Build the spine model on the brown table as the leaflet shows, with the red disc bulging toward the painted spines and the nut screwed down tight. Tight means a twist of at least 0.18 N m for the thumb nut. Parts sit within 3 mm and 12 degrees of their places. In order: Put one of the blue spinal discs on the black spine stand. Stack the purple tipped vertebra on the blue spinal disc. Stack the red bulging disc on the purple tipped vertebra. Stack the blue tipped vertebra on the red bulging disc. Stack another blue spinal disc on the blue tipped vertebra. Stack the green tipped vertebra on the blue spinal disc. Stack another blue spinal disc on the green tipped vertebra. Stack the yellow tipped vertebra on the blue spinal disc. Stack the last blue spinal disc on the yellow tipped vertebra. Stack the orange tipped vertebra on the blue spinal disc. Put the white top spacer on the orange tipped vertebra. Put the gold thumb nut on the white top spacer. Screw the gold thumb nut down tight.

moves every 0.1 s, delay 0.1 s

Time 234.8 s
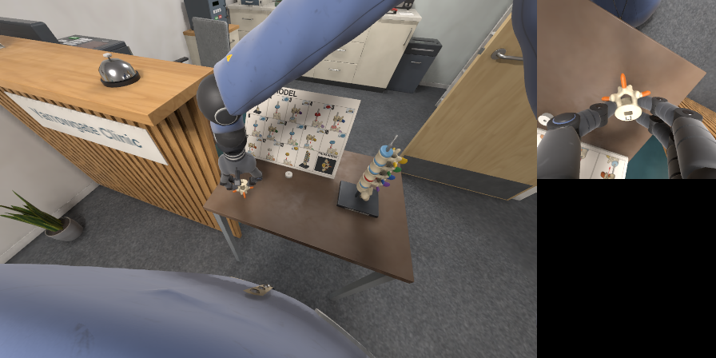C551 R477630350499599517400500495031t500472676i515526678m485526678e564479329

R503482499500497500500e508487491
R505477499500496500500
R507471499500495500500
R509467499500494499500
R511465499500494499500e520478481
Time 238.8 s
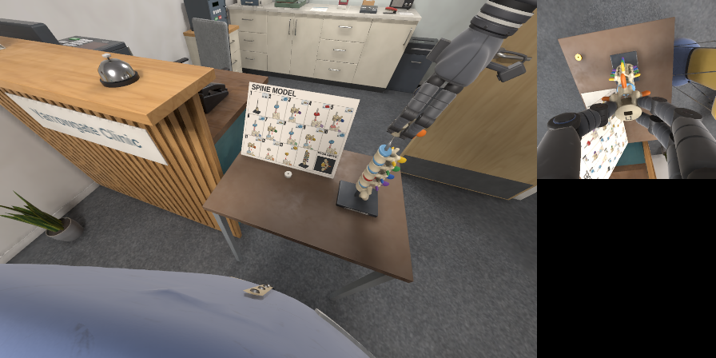C551 R581562342485599508445498416031t500473676i515526678m485526678e651456242

R500499500i500494498m500494498
hold
hold
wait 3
R497498499
hold
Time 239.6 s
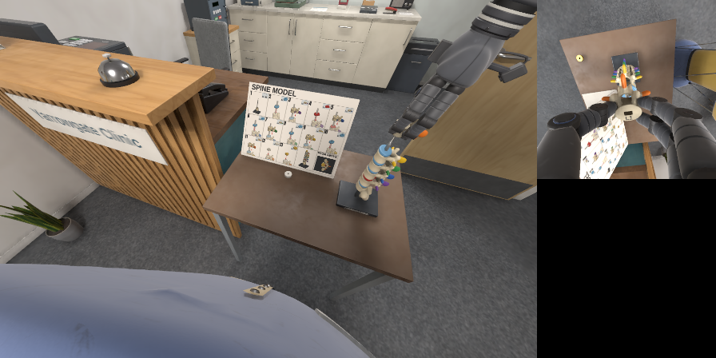C551 R582563342486599508445499416031t500473676i515526678m485526678e651456242

hold
R499499500
hold
hold
R499499499500501498500
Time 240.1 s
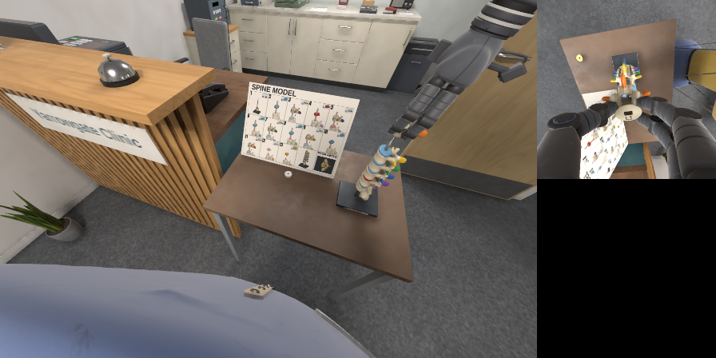C551 R582562342486599508445499417031t500473676i515526678m485526678e651456242

R499499499499501496500
hold
R498500500
R499502499500500499500
R499502499
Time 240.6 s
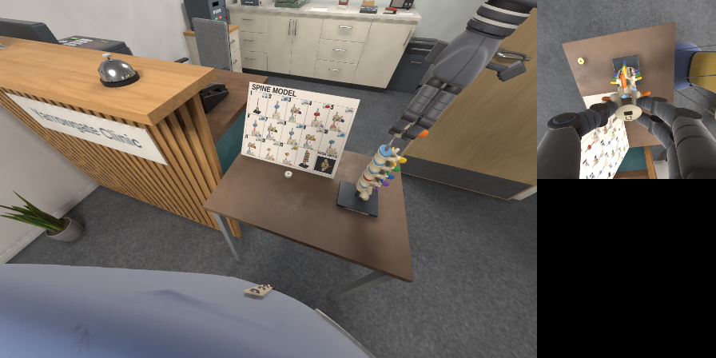C551 R582563342490599507444500417031t500473676i515526678m485526678e649455243

R498501500
R497500500
R498500499
R499501499
R500502499
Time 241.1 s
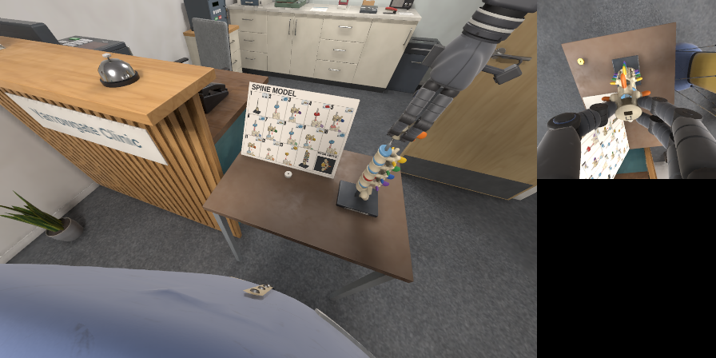C551 R582565342490599507444500417031t500473676i515526678m485526678e649455244

R499502499
R499503499
R499503500
R499504500
R499504499
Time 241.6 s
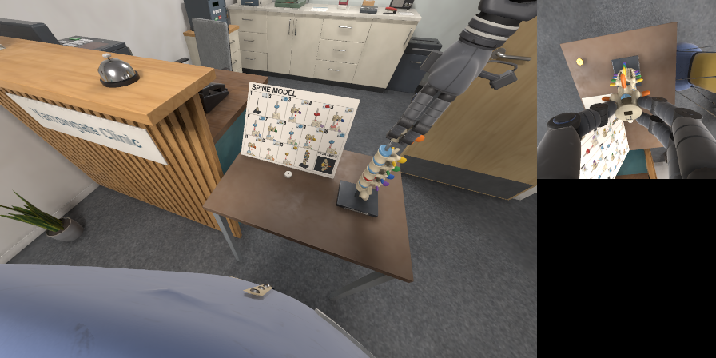C551 R582567342490599507444500417031t500473676i515526678m485526678e650456245

R499505499
R498505499t500508498
R498504499t500509497i500493498m500493498
R499503499i500492498m500492498
R499503499t500508498i500494498m500494498
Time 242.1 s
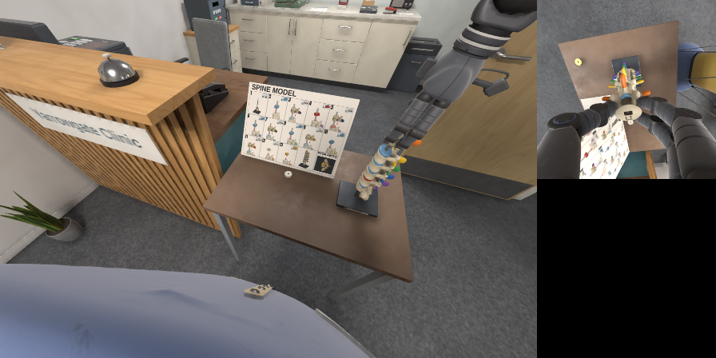C551 R582570342490599507444500417031t500473676i515526678m485526678e651458246

R499503499t500507498
R499503499
R499503499t500508497i500493498m500493498
R499503499t500510497i500492498m500492498e502502500
R498504500t500511497m500491498e502501500
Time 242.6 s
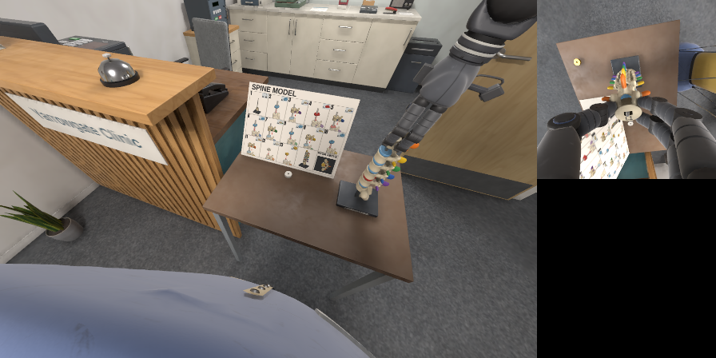C551 R582572342490599507444500417030t500473676i515525678m485526678e651458247

R498503500
R498503500
R498504500t500507498i500494499m500494499
R498504500i500494498
R499504500
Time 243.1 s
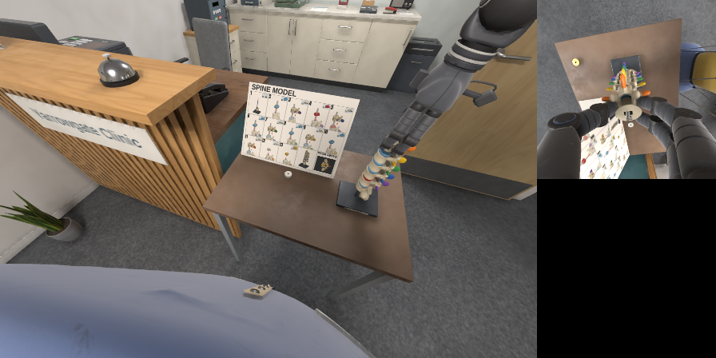C551 R582575342490599507444500417031t500473676i515526678m485527678e651459248

R499503500m500494498
R499502500
R499501500
hold
R499500499
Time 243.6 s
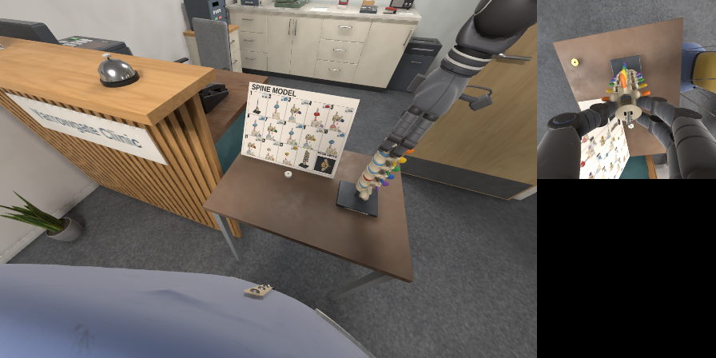C551 R582577342490599507444500417031t500473676i515525677m485526678e652460249

R499501499
R498502499t500508498
R499499500t500510497i500493498m500493498
R499498500
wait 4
Rt500507498i500495499m500495499
Rt500495503i500507503m500507503
Rt500465507i500532506m500531506
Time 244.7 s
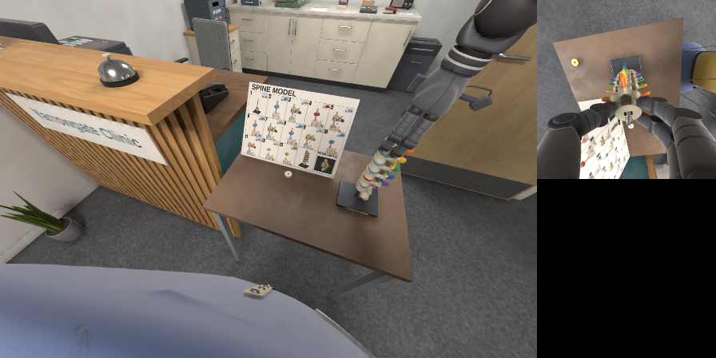C551 R582576342490599507444500417037t500470678i515529679m485530680e652460249

Rt500449505i500549504m500549504
Rt500446496i500554497m500553497
R498499499t500467493m500535494
Rt500484495i500519495m500518495
Rt500496499
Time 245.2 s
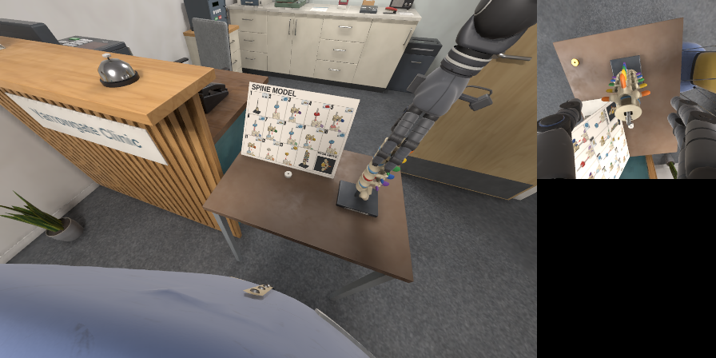C551 R582576342490599507444500417152t500410678i515588679m485588679e652460249

Rt500498499
R499497500t500506500i500493500m500493500
R499492499t500510499i500488500m500488500
R499486499t500511499i500489499m500489499
R498481500500501499500t500509499i500490499m500490499
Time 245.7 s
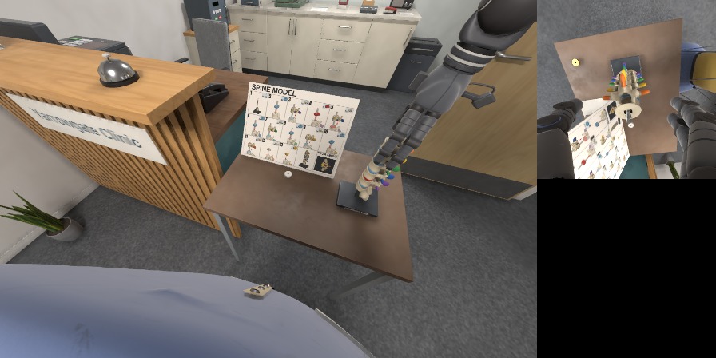C551 R582573342490599507444500417136t500419677i515579678m485578679e652459248

R495477500499503499500t500507500i500489500m500489500
R490474500498506498500t500506500i500488500m500488500e487486498
R483475502498509498500t500506500i500488500m500488500e482484503
R474480504498511498500t500507500i500488500m500488500e480486511
R469485506498513498500t500508500i500488500m500488500e479488518
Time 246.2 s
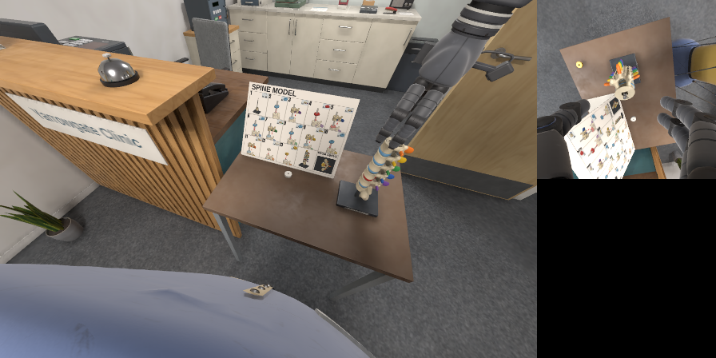C551 R575561343493600506434500425108t500430677i515561678m485561678e643451249

R468490507499514498500t500508500i500488500m500488500e480491521
R467493509499514499500t500509500i500488499m500488498e480493523
R467495510498514499500t500509500i500488493m500488493
R467499510498514499500t500509500i500488488m500488487
R467504510499513499500t500509500i500487484m500488485
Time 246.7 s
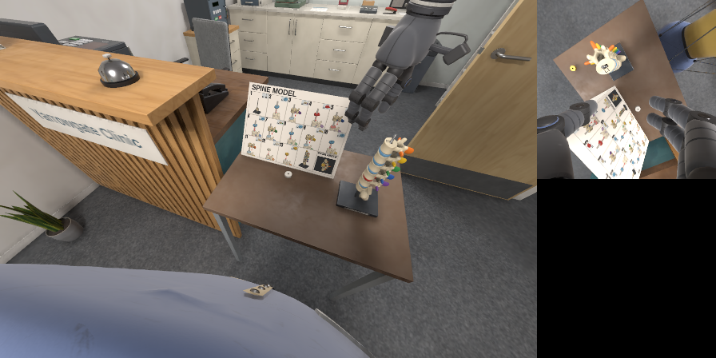C551 R557559349498600503415500448071t500445677i515539669m485539668e631447262

R469508511499513500500t500510498i500489489m500489489e483503527
R471512510499513500500t500511492i500492494m500497495
R472515509500512500500t500512486i500498498m500498498
R473516509500511500500t500512484i500498499m500497499
R474517510499511500500t500511490m500496500
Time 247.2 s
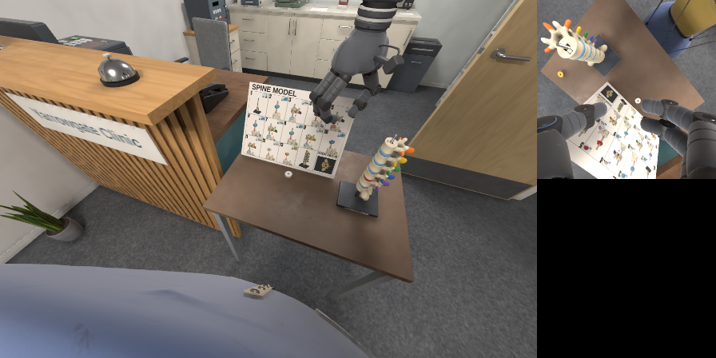C551 R543566354500600502406500467046t500462663i515530660m485531660e621449278

R475518511499511500500t500507497m500499500e485510528
R476520511500510500500t500502503i500494498m500495498e485511526
R477521510500510500500t500497501i500499500m500499500e487513527
R478523510500510500500t500499498e488516527
R479524510500510500500t500503497e489517527
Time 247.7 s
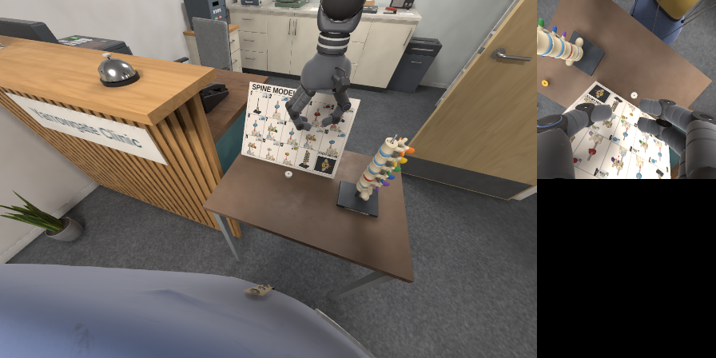C551 R531578360500600500401500487039t500466660i515527659m485528660e612455293

R481525509500510500500e491518526
R484526509500510501500e493519524
R488528508500509501500
R492529507501509500500
R494531506501509500500
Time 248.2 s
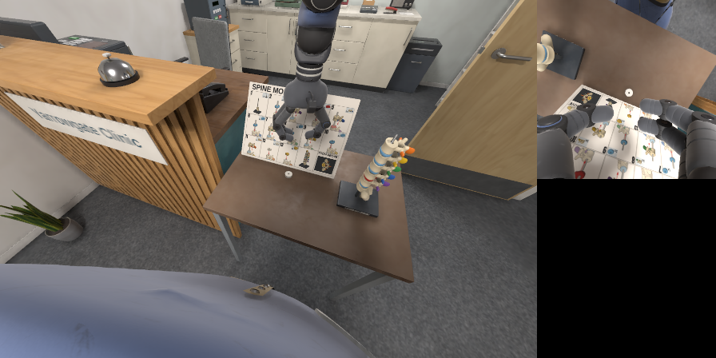C551 R524595366500600500400500507035t500470658i515528660m485528660e607465306

R495531505501508500500
R495531505501507500500e497521518
R495531504501506500500e496520517
R496531503500505500500e498522517
R498531504500504500500e500523516
